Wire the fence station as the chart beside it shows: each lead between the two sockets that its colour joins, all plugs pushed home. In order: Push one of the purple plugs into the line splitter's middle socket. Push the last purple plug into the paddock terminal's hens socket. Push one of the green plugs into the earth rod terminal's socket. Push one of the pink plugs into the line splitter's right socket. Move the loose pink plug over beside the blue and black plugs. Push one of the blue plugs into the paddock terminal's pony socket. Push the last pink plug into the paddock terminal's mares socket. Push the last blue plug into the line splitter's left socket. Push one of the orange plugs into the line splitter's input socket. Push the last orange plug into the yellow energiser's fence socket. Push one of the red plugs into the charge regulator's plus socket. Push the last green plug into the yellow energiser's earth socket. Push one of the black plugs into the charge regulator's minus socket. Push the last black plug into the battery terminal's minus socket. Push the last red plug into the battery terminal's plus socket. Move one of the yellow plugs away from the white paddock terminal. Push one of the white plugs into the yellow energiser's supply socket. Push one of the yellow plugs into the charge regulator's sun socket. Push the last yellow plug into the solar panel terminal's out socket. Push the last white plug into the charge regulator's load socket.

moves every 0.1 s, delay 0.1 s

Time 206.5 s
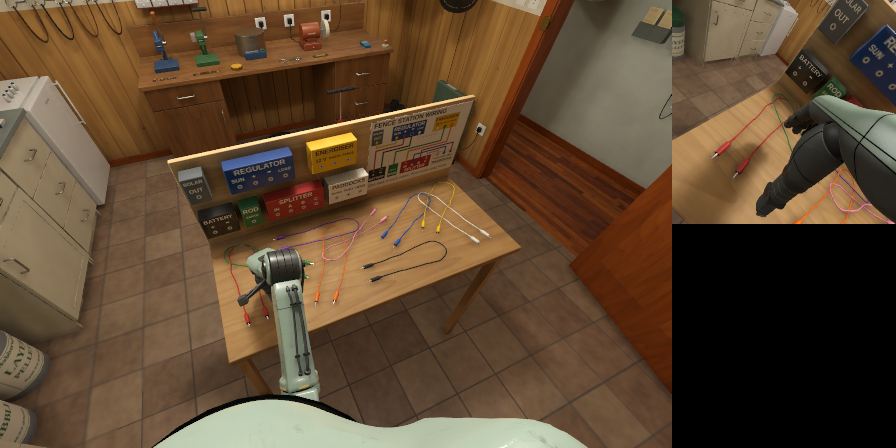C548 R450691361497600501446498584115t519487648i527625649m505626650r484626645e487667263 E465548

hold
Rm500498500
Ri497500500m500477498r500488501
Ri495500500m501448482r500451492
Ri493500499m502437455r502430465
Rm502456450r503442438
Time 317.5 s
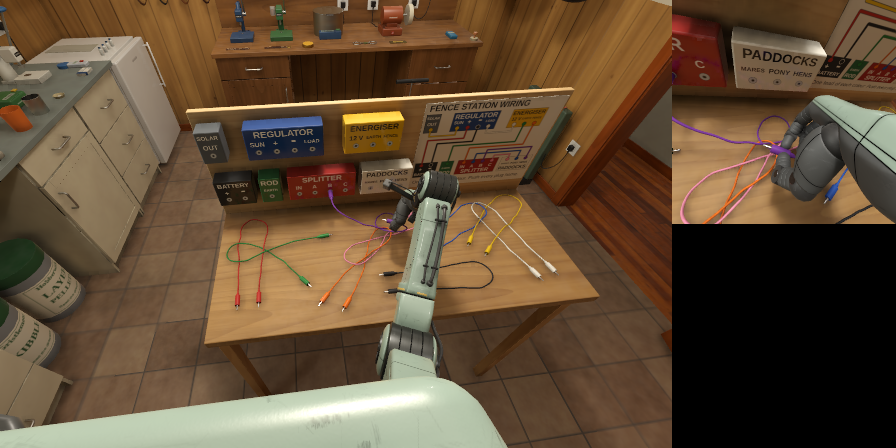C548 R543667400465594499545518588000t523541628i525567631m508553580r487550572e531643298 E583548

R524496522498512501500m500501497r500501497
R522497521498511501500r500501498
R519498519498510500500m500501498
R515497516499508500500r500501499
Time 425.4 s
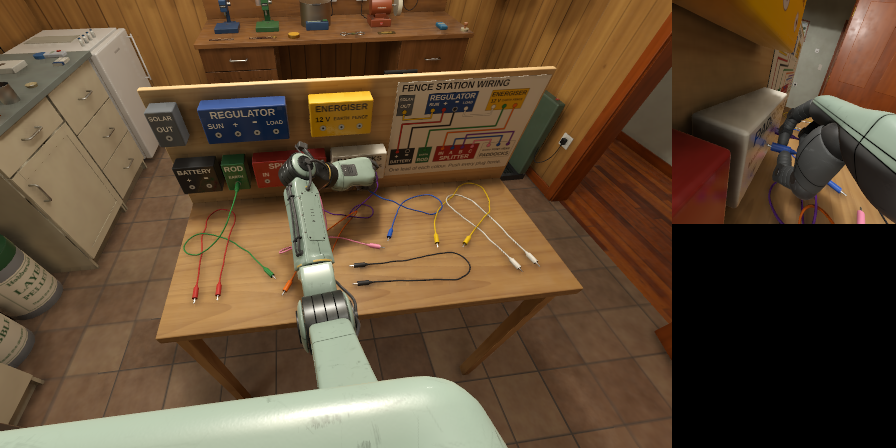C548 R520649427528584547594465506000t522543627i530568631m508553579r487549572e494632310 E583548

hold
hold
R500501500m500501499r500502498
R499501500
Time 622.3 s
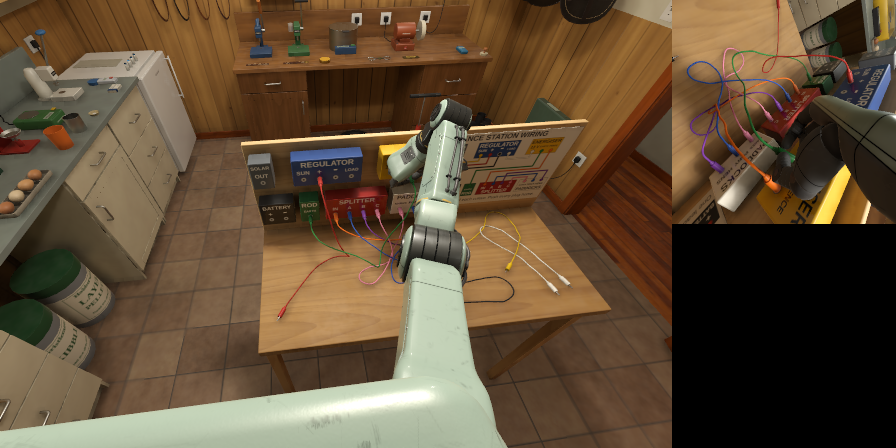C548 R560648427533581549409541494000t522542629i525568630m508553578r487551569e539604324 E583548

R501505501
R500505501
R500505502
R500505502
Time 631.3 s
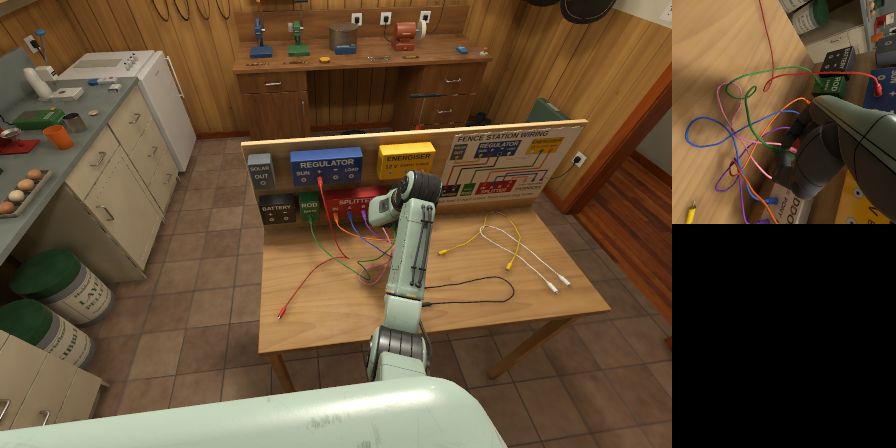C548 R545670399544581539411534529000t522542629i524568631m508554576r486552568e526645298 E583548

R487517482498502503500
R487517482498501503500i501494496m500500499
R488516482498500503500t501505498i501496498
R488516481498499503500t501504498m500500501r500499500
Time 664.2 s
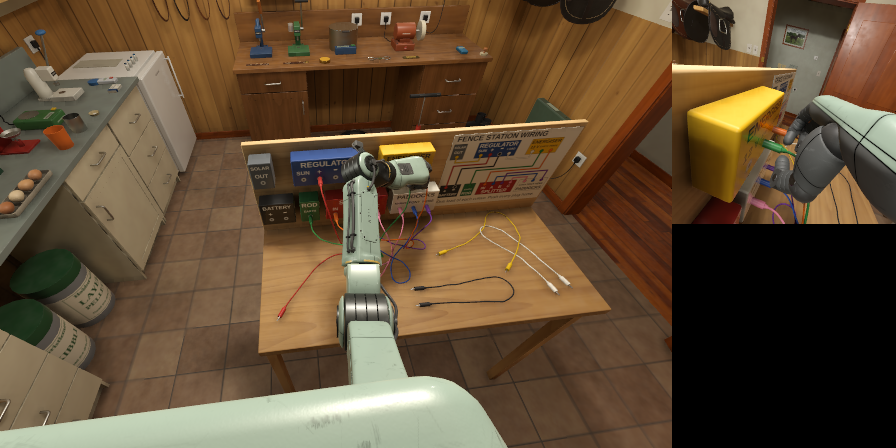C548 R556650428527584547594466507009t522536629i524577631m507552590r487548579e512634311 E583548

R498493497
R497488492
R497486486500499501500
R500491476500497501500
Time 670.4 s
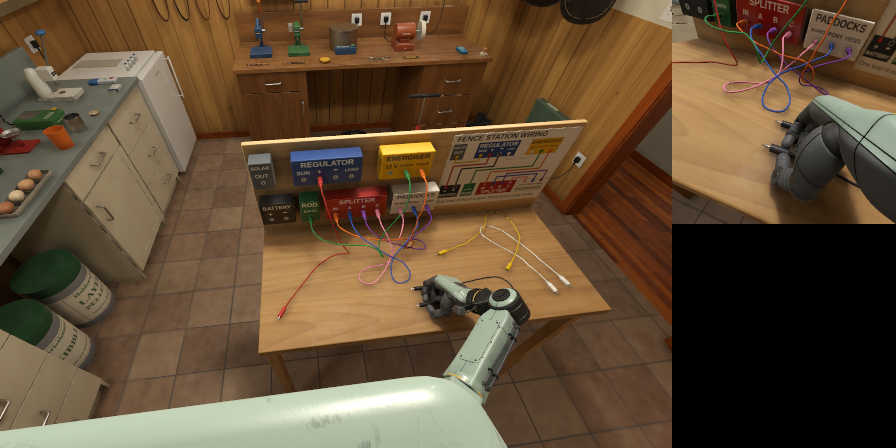C548 R567715357458591498492499600001t523540628i524568630m508552589r487548579e542658268 E583548

R499500500t500506498i501494497m501500496
R499497500m500500496r500500497
R500494500t501506498i501495498m500500496r500500497
R500491500t501504499i501497499m500500496r500500497
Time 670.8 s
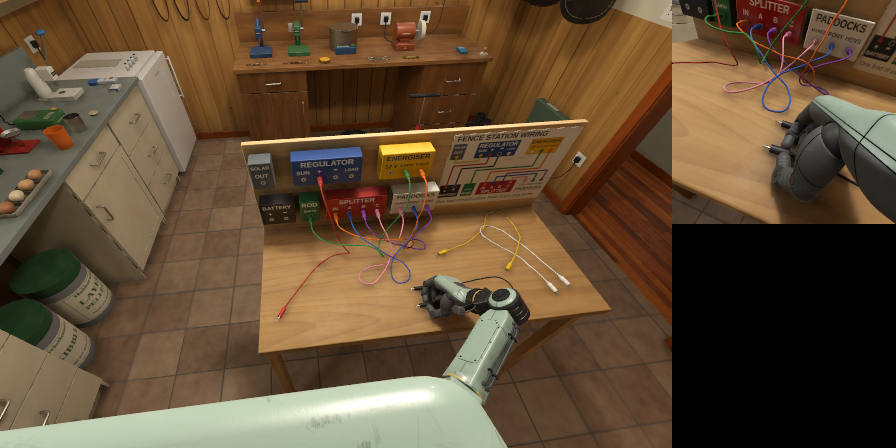C548 R567714357458591497493499600000t522541628i525567630m508552584r487548575e542658268 E583548

R500489500t500503499m500500496r500501497
R500489500i500497499r500501497
R500493500m500501498r500501498
Rt501503499r500502499
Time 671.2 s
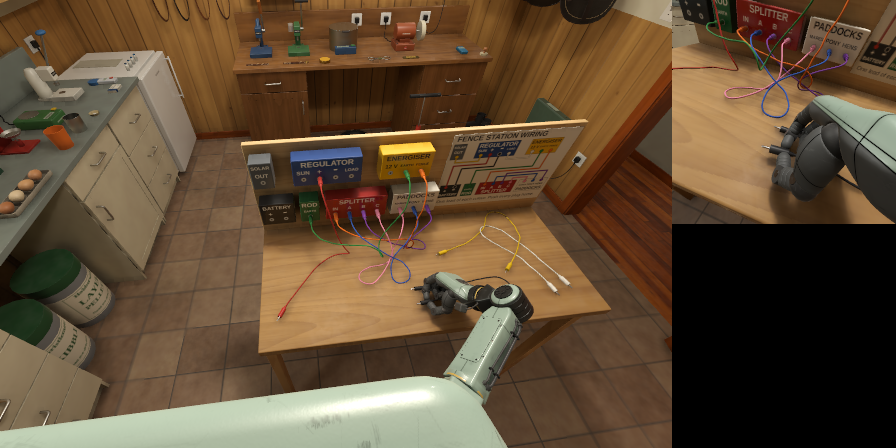C548 R567710357458591498493499600000t522541628i525567631m508552579r487549571e542658268 E583548

hold
hold
R499497499500501500500
R498494499500503499500
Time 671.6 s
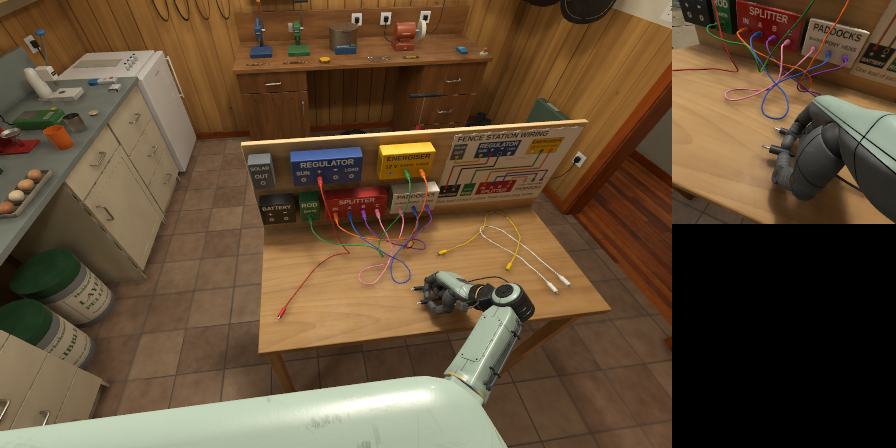C548 R567710357457590498493499600000t522541628i525567631m508553578r486551570e542658268 E583548

R497489500500505498500
R495484500500506498500
R493480500499508498500
R490477502498510498500t501504499i501496498m500500499r500500499
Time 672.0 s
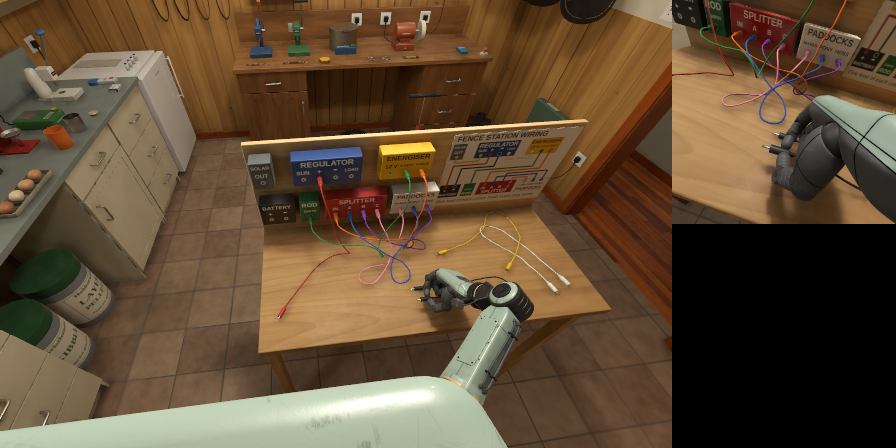C548 R566705357460591500499499600000t522541628i525567631m508553578r486551570e538660265 E583548

R488475504498510498500i501495497r500500498
R488475504498509498500t501505498i501494497m500501498
R487475505498507499500t501506498
R486477507498506500500t501507497i501494496r500501499
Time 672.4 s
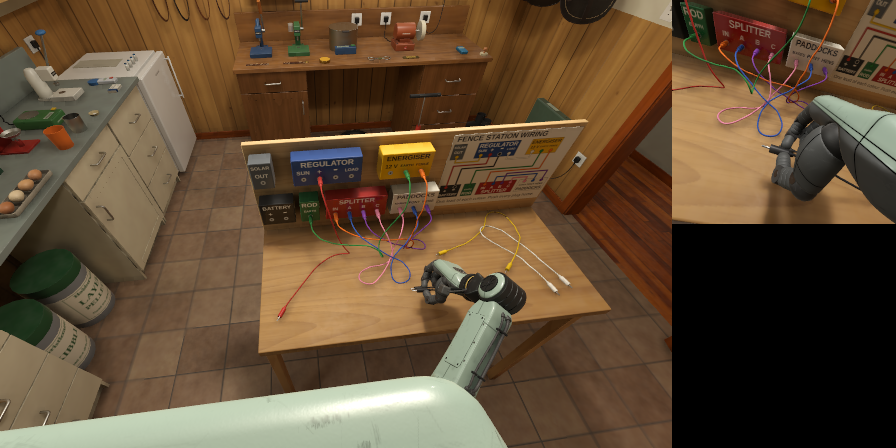C548 R561694359463593504514502599000t522541628i525567631m508553577r487551568e533662263 E583548

R485478509498505500500
R484479511498504500500t501508497i501493496
R484480512498504501500i501493497
R483480513498504501500
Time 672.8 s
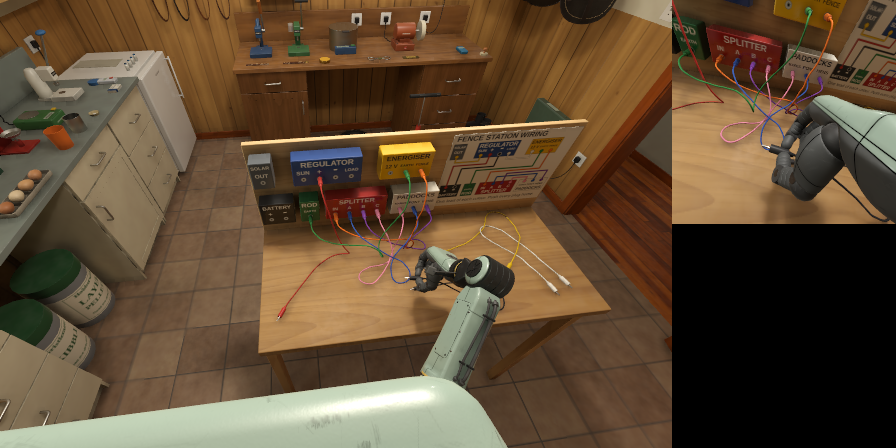C548 R554684363464593504523505597000t522541628i525567630m508554576r486552567e531661266 E583548

R483481514499503500500
R483482514499503500500
R483483515498503501500
R483483516498503501500
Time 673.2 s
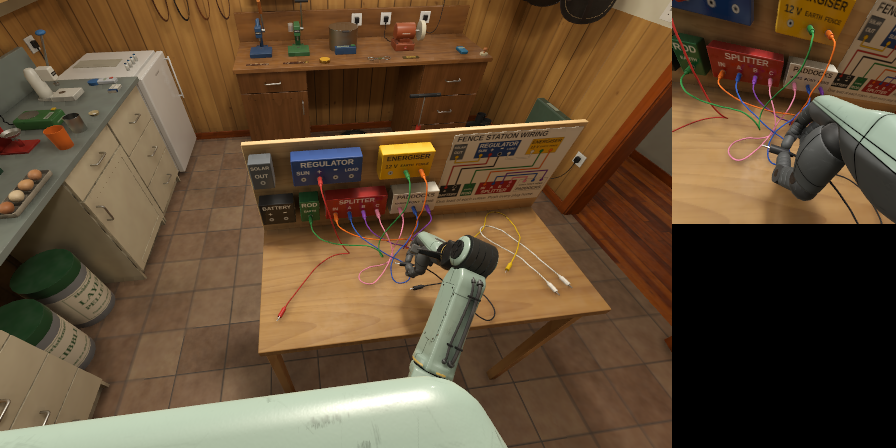C548 R547676369463593504528507596000t522542628i525567631m508554576r486552567e530660271 E583548

R483484516499503500500
R483483516499503500500
R483483516499503500500
R483484516499503500500
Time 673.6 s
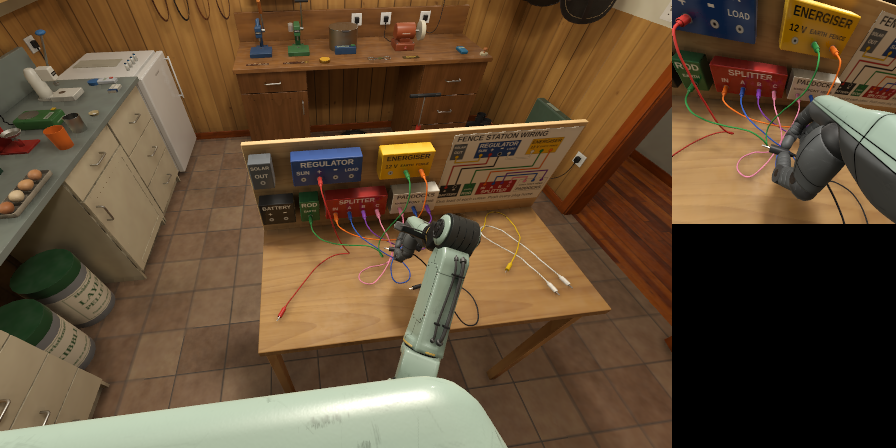C548 R539669376463593503533510594000t522542628i525567631m508554576r486552567e529657279 E583548

R482485515499504501500
R483485516499504501500t501506497m500500499
R483485516499504500500t501507497
R483485516499505500500
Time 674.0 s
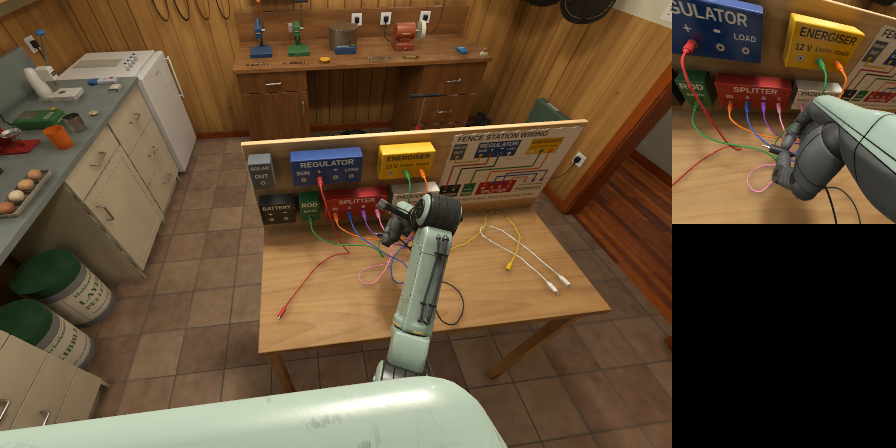C548 R532662384462592504538512592000t522542628i525567631m508554576r486552567e527653286 E583548

R482484516499505500500
R481485517499505500500
R482486517500505500500
R483486517500505500500
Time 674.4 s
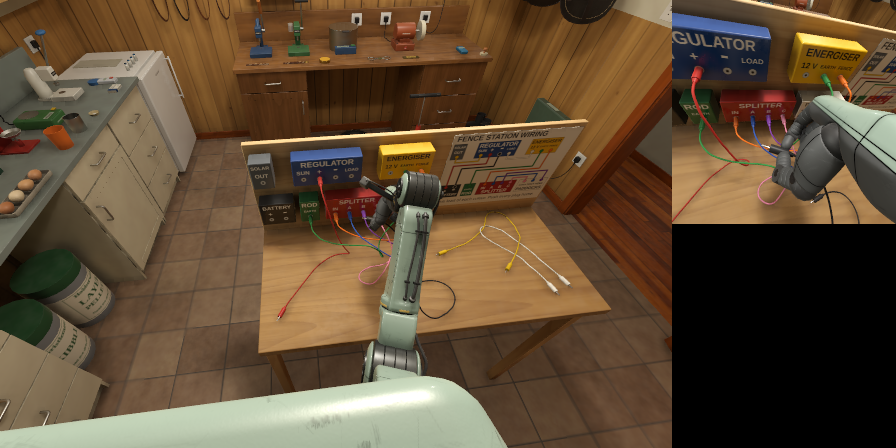C548 R524655392462593505545514588000t522542628i525567631m508554575r486552567e523648294 E583548

R482486518499505500500t501506498i501494497
R482487518499505500500t501503498i501496498
R484489517500505500500m500500501r500499501
R486491515500505500500t501503499m500500502
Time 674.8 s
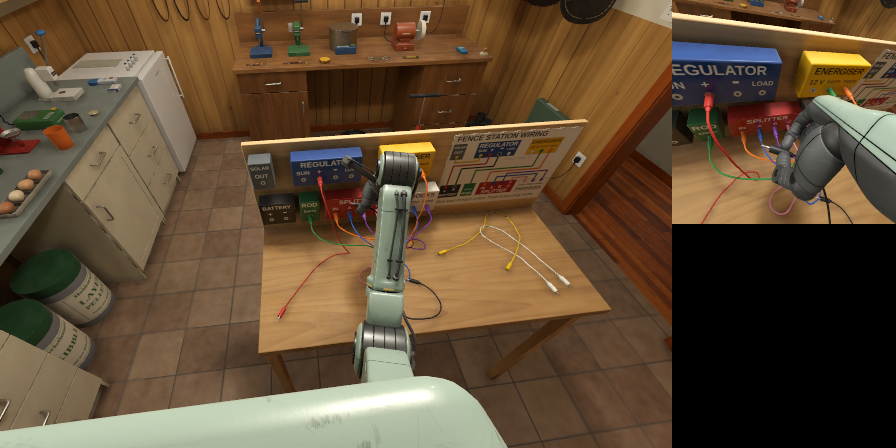C548 R516649400463593506551515584000t522541629i525567631m508554575r486552567e519643301 E583548

R488492512500504501500
R491494509500503501500m500499502r500500501
R494496506500502500500
R497498504r500500501
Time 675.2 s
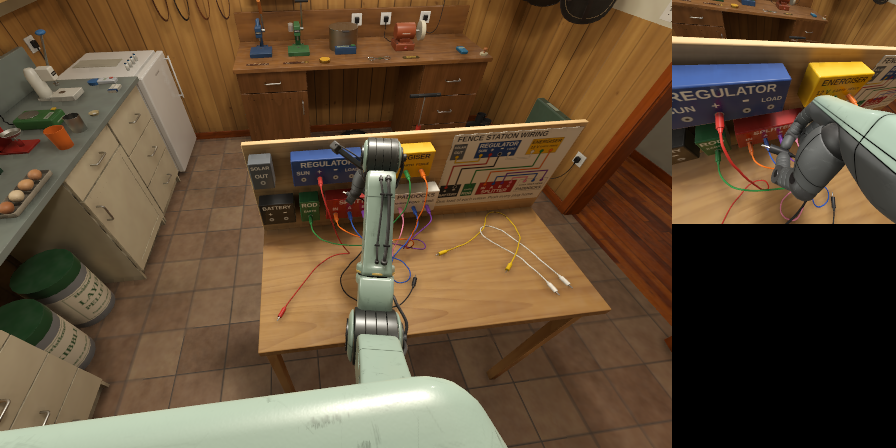C548 R511646406462592508556516581000t523541629i525567631m508554577r487551568e516639306 E583548

hold
R500499500
hold
hold
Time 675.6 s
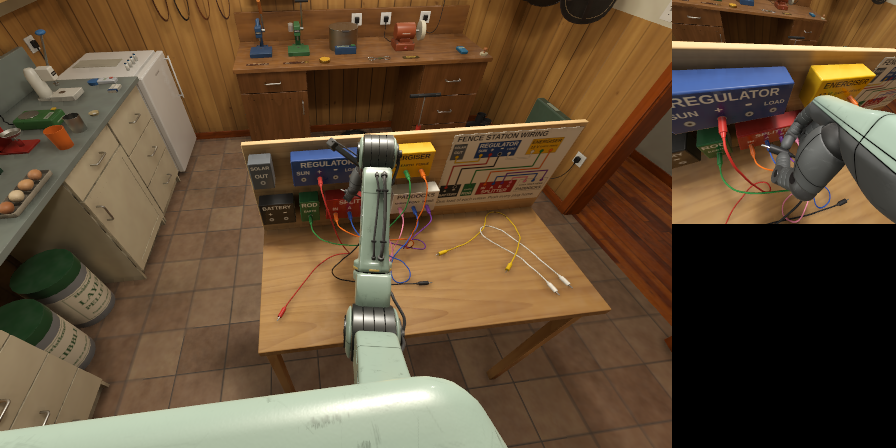C548 R510645407463592509557516581000t523541629i525567631m508553578r486551569e515638307 E583548

hold
hold
hold
R500500500500502500500
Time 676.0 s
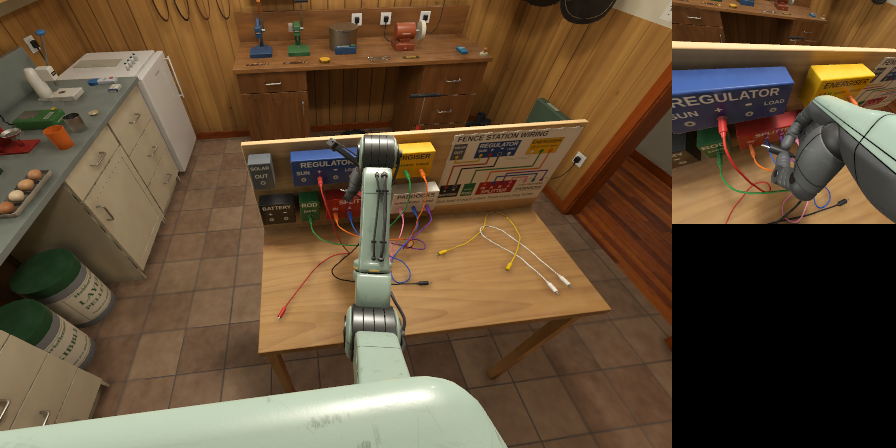C548 R510645407463592509557516581000t523541629i525567631m508553578r487551569e515638307 E583548

R499500500500503500500
R499500500501505500500
R499500500501507501500
R498501501501510501500
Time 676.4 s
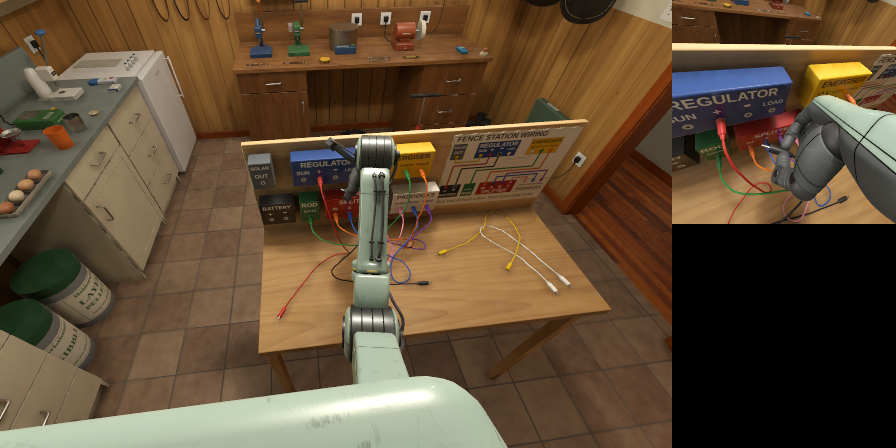C548 R510645407463592511561515578000t523541629i525567631m508553578r486551569e515638306 E583548

R497502501501512501500
R496502502501514501500
R496501503501514501500
R495502503501514501500t501505498
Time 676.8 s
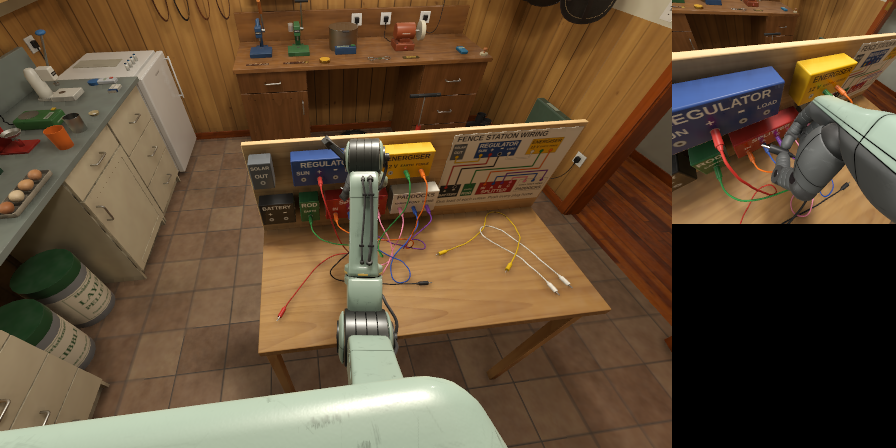C548 R509646409464591519574515566000t523541629i525567631m508553578r486551569e512639306 E583548

R496502502500514502500
R495502502500514502500
R495501503500514502500
R494502504500514502500m500501499r500500499
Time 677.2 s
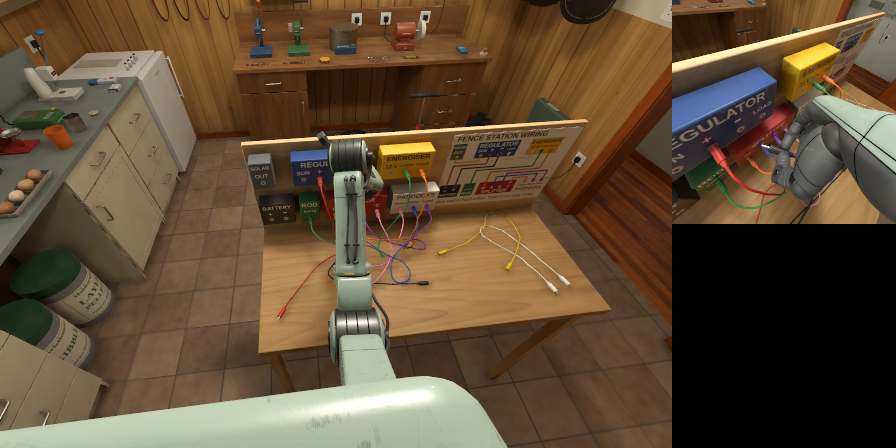C548 R507647411466590528586517549000t523541629i525567631m508553578r486551569e508639306 E583548

R494502504499514502500t501506498i501495498
R493502503499514503500t501507497i501494497m500501498
R492502502499514504500r500501499
R493503502499513504500t501508496i501493496
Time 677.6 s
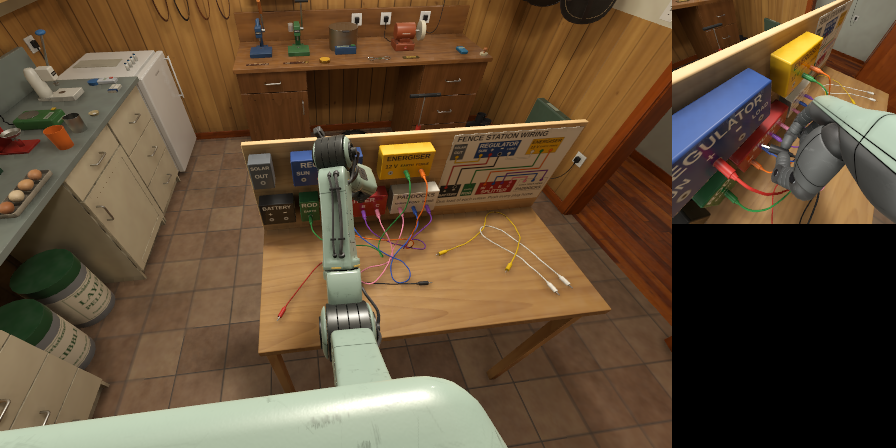C548 R505647414469589534593521529000t523542629i525567631m508554577r487551569e504636308 E583548

R493502503499512503500
R492502503498511503500t501507497i501493497
R493502503499510503500t501505498i501495498
R495501506499508503500
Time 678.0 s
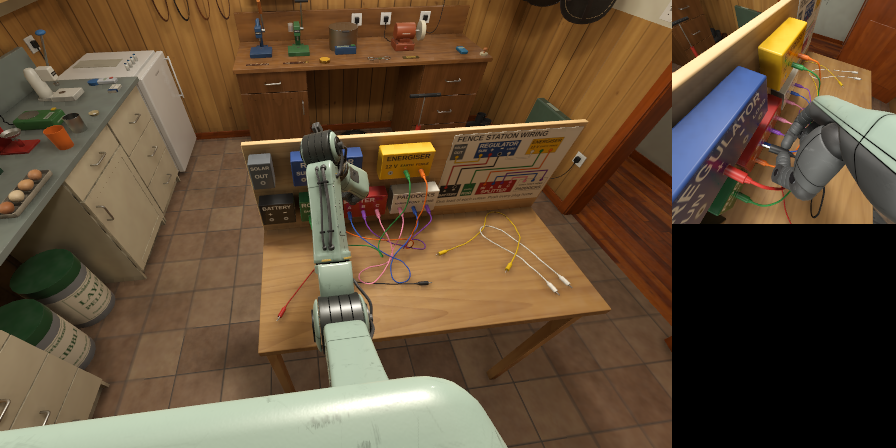C548 R502649415471588538596527510000t523542629i525567631m508554576r486552568e501633311 E583548

R496501508499505502500
R497500509t500504498i500496498m500499501r500499500
R498500509500501500500r500499501
R499500506t501504498m500499502
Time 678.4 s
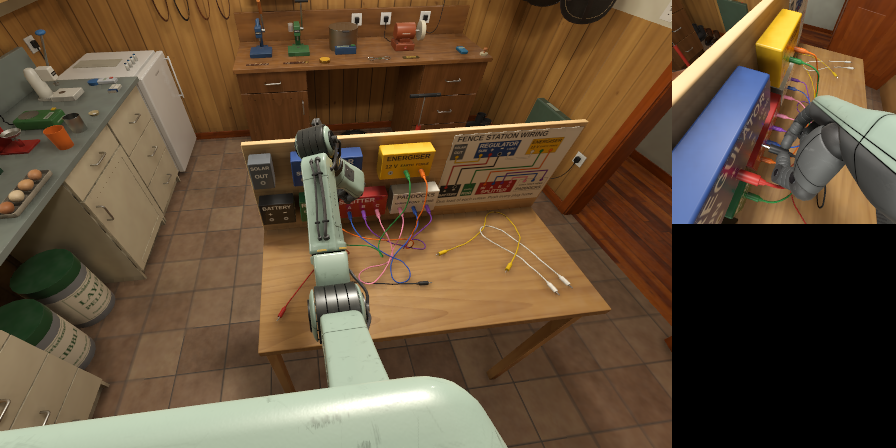C548 R500649419472587540595530502000t523542629i525567631m508554576r487552568e499629314 E583548

R500499503r500499502
hold
hold
R500500500
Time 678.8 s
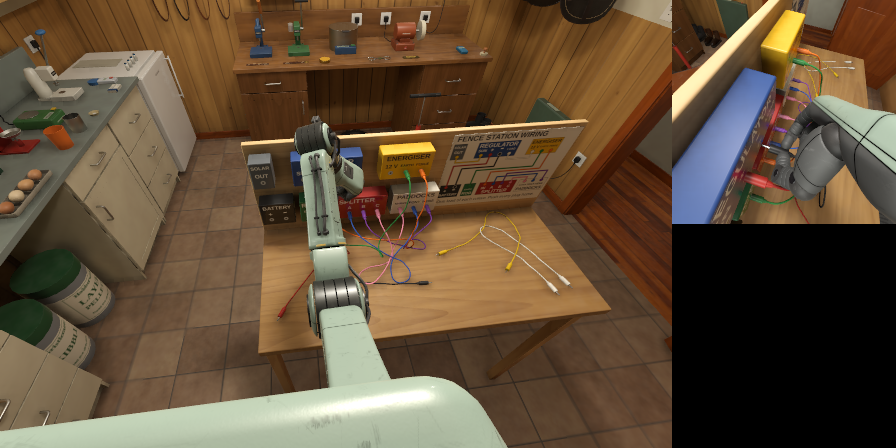C548 R500649421472588540595530501000t523541629i525567631m508553578r487550570e499628315 E583548

hold
hold
R501499500
R501498501499499500500
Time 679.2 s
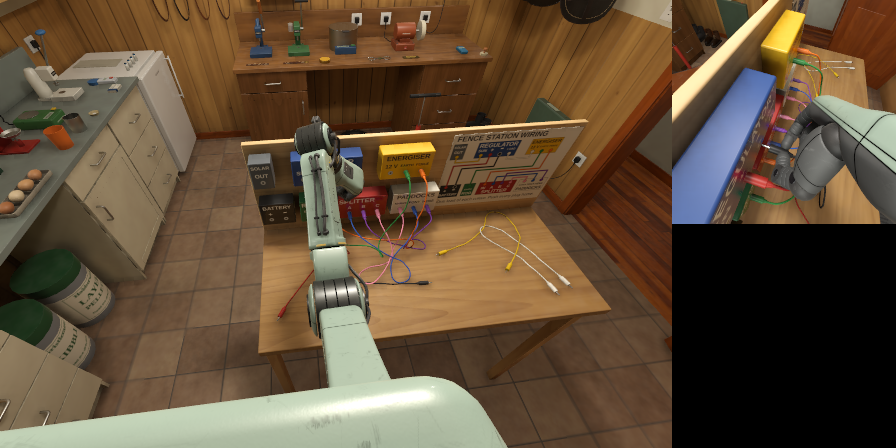C548 R500649421472587540595530501000t523541629i525567631m508553578r487550570e499628315 E583548

R501498501498499500500
R501499501
R500500502
hold
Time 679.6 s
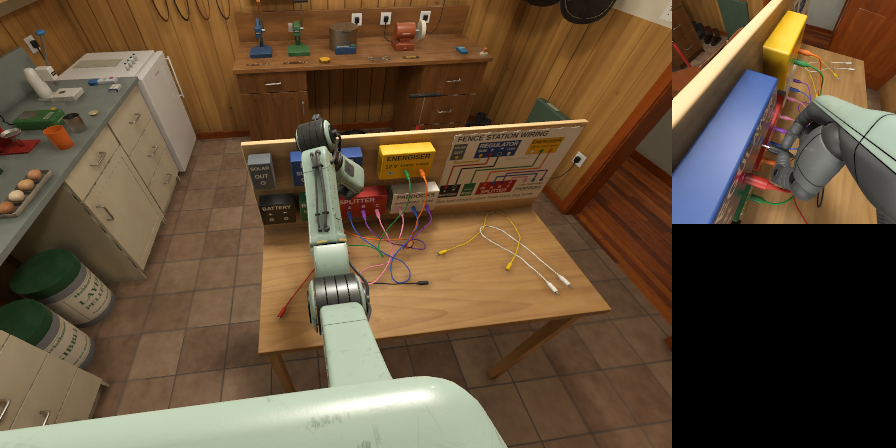C548 R500649421472588538595530502000t523541629i525567631m508553578r487550570e500626316 E583548

R500499501
R500499501
R500499501
R500500501
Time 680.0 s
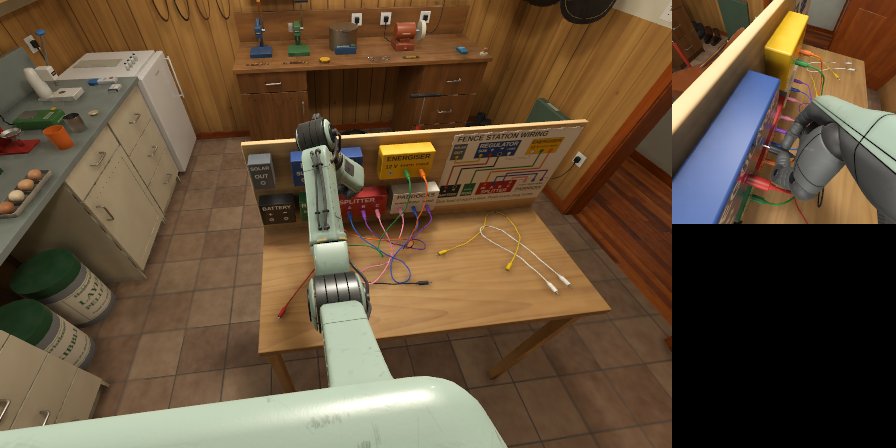C548 R500649422472588538595530502000t523541629i525567631m508553578r487550570e500625317 E583548

R500500501
hold
hold
hold
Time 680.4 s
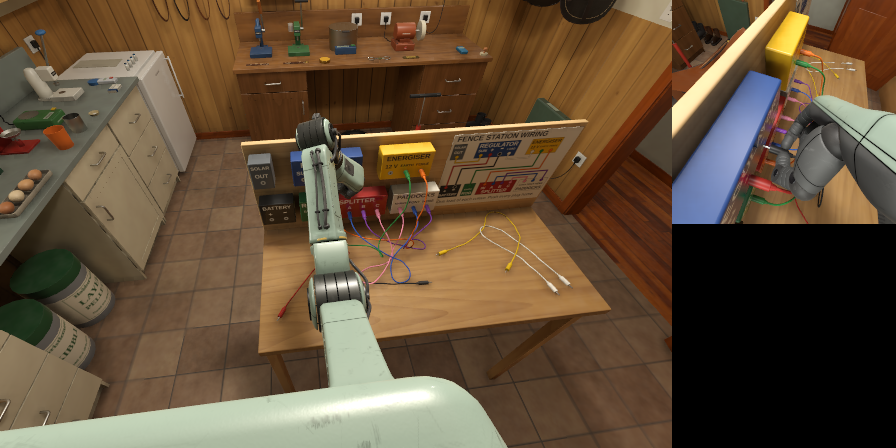C548 R500649423472588538595530502000t523541629i525567631m508553578r487550570e500625317 E583548

Rt500506498i501494497r500501499
Rm500501499
R500500501m500501498r500501498
hold
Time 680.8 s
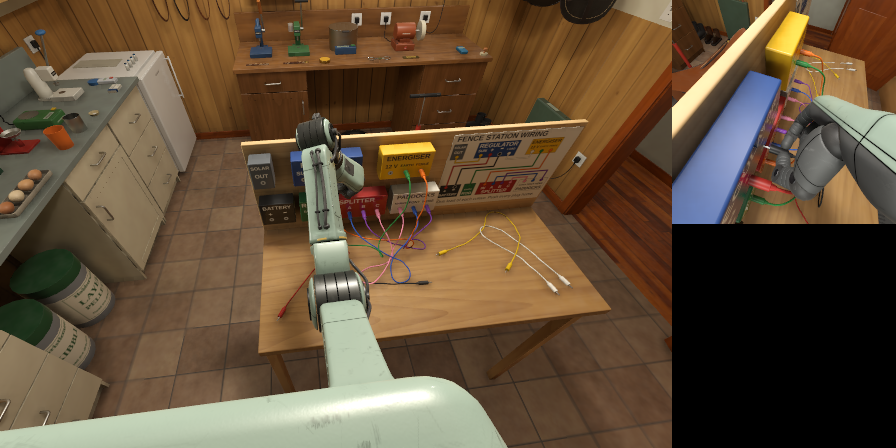C548 R500649423472588538595530502000t523542629i524567631m508554578r487551569e500625317 E583548

R500499502
R499500503t501506497
R499500503i501493496
Rt502508497i502492496
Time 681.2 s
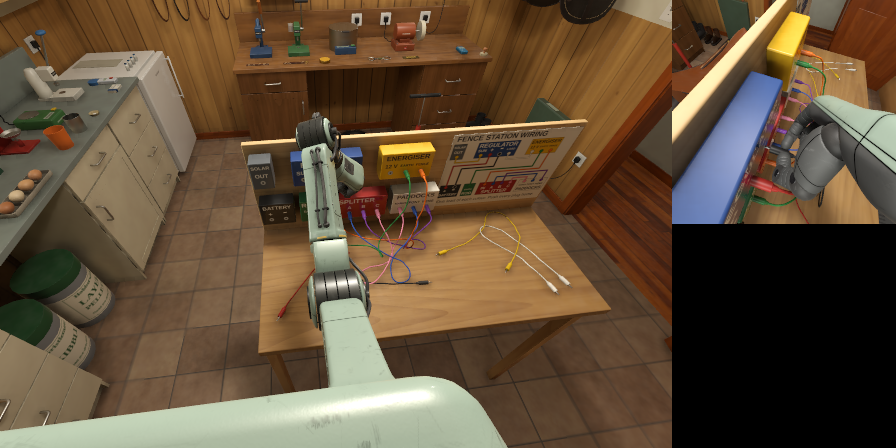C548 R500649423472588538595530502000t522542629i524567631m508554576r486552568e499624318 E583548

R500500503t502509496i502491495
R500500504t502510495i502490494
Rt502511495i502489493
Rt502512494i502488493
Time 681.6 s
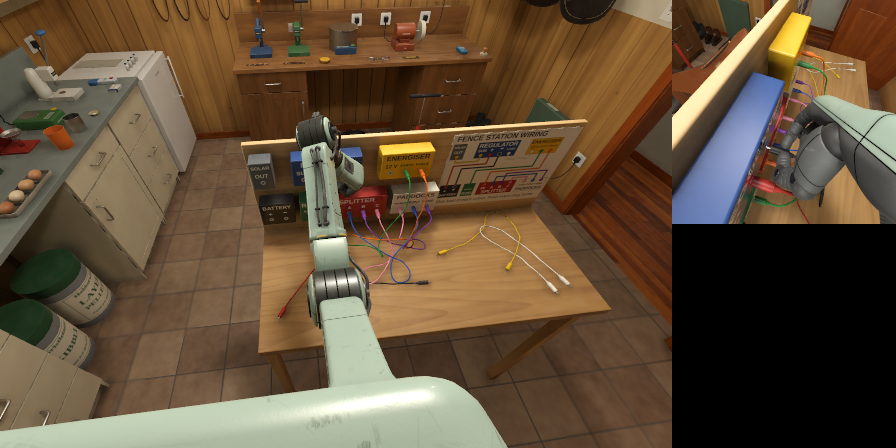C548 R500649424472588538595530502000t522542629i525567631m508554576r486552568e499624318 E583548

Rt503512494
hold
Rt502509496i502491495
Rt501503499i501497499
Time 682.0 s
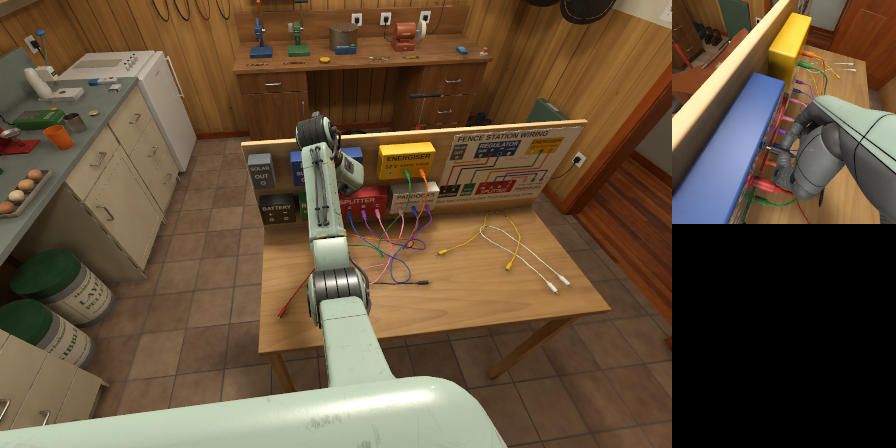C548 R500648424472588538595530502000t522542629i525567631m508554576r486552568e499624318 E583548

Rt500499500i500501500
hold
Rt500499500
Rt500499500i500501500
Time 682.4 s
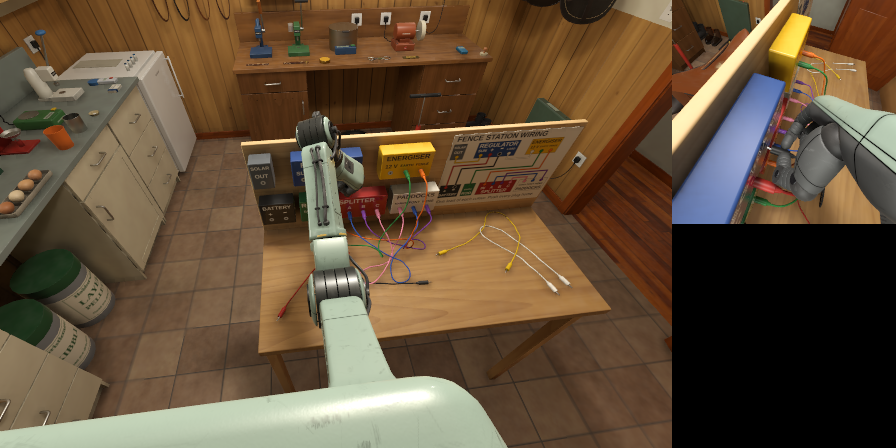C548 R500648424472588538595530502001t521541629i525568631m508554576r486552568e499624318 E583548

Rt500496500i499504500
Rt501492500i499509499m500499504r500499503
Rt501494500m500500507r500498507
Rt501498500i500504499m500500507r500497508
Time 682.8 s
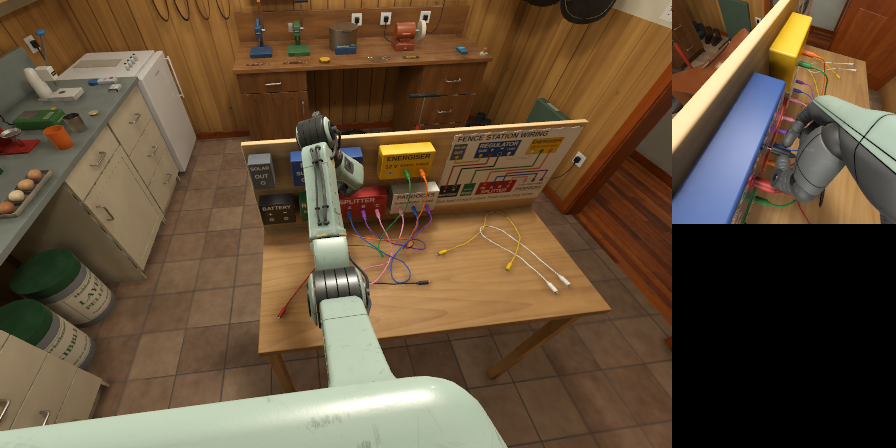C548 R500649424472588538595530502009t522535628i524574631m508553579r487551570e499623318 E583548

Rt500502500m500500507r500499506
Rt500503500m500499506r500499505
R500500499
R500500497501499500500m500500503
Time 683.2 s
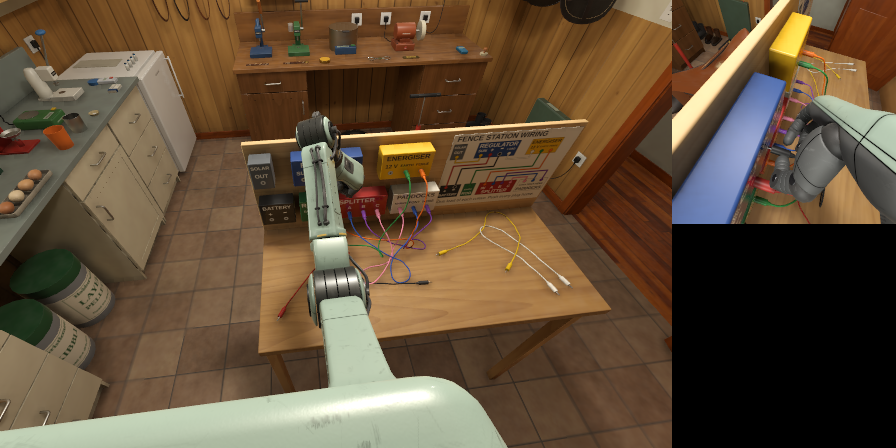C548 R500649424472588538595530502009t522536629i524576630m508553588r487548578e499623318 E583548

R500501495501498500500r500500501
R501502493502498500500
R501501494
R501501494502499501500
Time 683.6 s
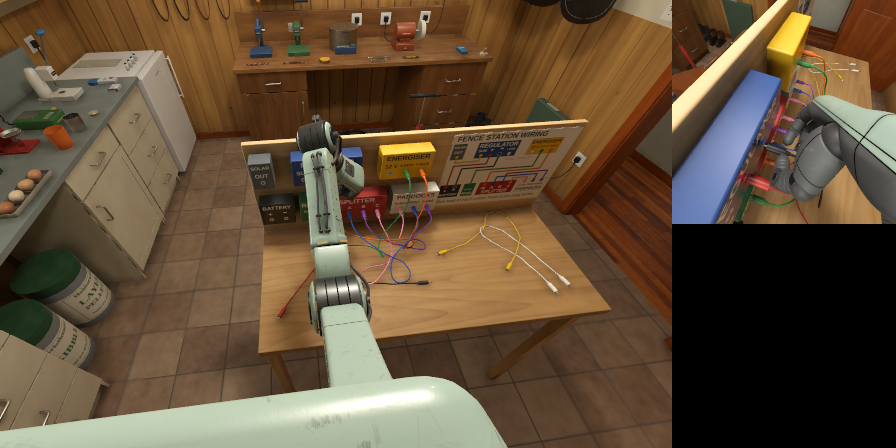C548 R500649422471587539595530505008t522537629i524576630m508553590r487548580e500627316 E583548

R500501494502498501500
hold
hold
hold
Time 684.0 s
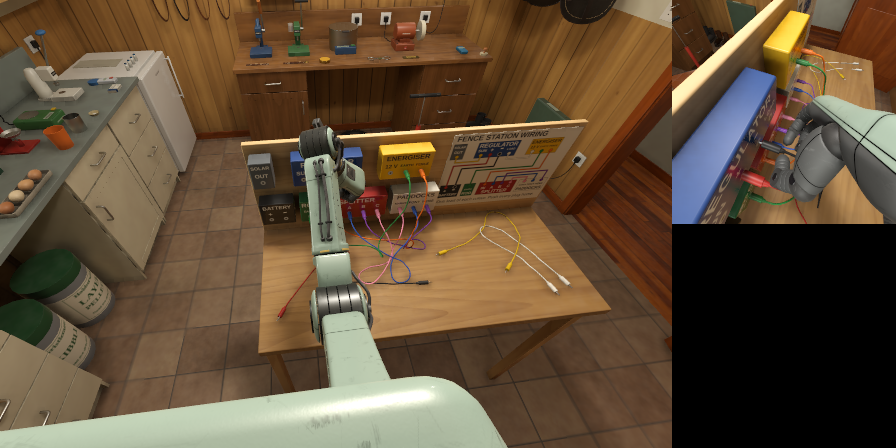C548 R500649420470586540595530507008t522537628i524576630m508553590r487548580e500630313 E583548

Ri500499500
Rt500504500i500496500
hold
Ri500496500
Ri501496500
Rt500502500i501496500
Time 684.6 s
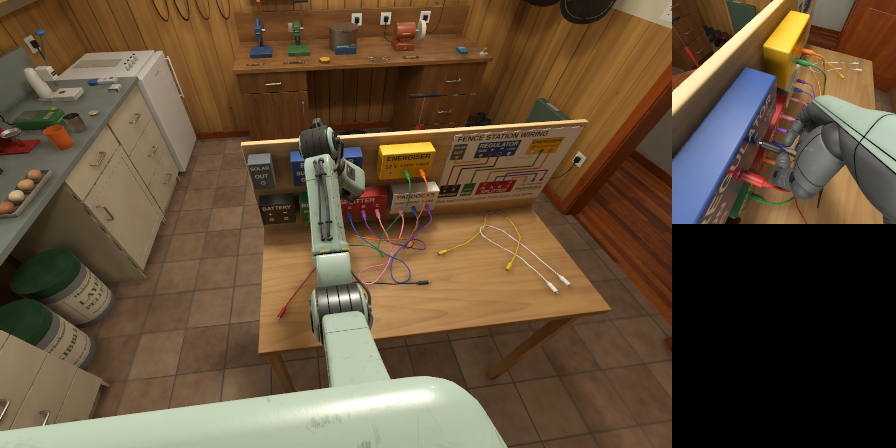C548 R500649420470586540595530507003t522541629i524572630m508553590r487548580e500630313 E583548

Rt500502500i501496500
Rt500503500i500496500
Rt500504500i500496500
Rt500504500i500496500
